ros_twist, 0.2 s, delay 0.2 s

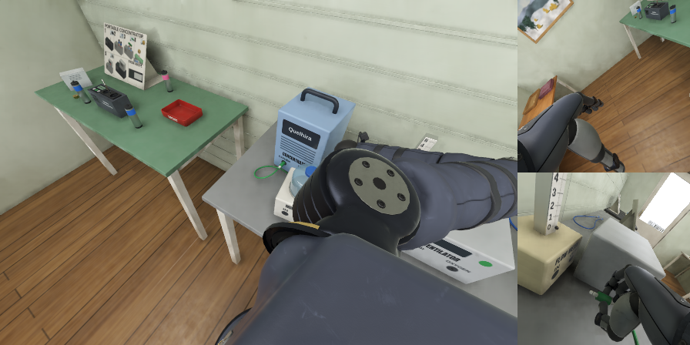R -34 -605 77, -18 -18 -97, -98 3 18, 2, tips 17 34 105, 19 58 108, 7 45 63, -10 42 56, -22 41 51. L 430 218 398, 0 0 -100, -100 0 0, 96, tips 15 12 123, 21 -106 124, 4 -106 125, -13 -107 122, -28 -104 102. Base. Head -58 50. Camera 91 -65 662, 34 -55 -77, -85 -53 0

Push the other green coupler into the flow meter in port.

right_twist: {linear: {x: -0.014, y: -0.013, z: -0.018}, angular: {x: 0.04, y: 0.07, z: -0.03}}
right_gripper: {position: 0.000}
right_thumb: {thumb_x: 0.000, thumb_y: 0.000, thumb_z: 0.000}
right_index: {index_x: 0.000, index_y: 0.000, index_z: 0.000}
right_middle: {middle_x: 0.000, middle_y: 0.000, middle_z: 0.000}
right_ring: {ring_x: 0.000, ring_y: 0.000, ring_z: 0.000}
right_little: {little_x: 0.000, little_y: 0.000, little_z: 0.000}
left_twist: {linear: {x: 0.000, y: 0.000, z: 0.000}, angular: {x: 0.00, y: 0.00, z: 0.00}}
left_gripper: {position: 0.096}
left_thumb: {thumb_x: 0.000, thumb_y: 0.000, thumb_z: 0.000}
left_index: {index_x: 0.000, index_y: 0.000, index_z: 0.000}
left_middle: {middle_x: 0.000, middle_y: 0.000, middle_z: 0.000}
left_ring: {ring_x: 0.000, ring_y: 0.000, ring_z: 0.000}
left_little: {little_x: 0.000, little_y: 0.000, little_z: 0.000}
cmd_vel: {linear: {x: 0.000, y: 0.000}, angular: {z: 0.00}}
head: {pan: 0.00, tilt: 0.00}
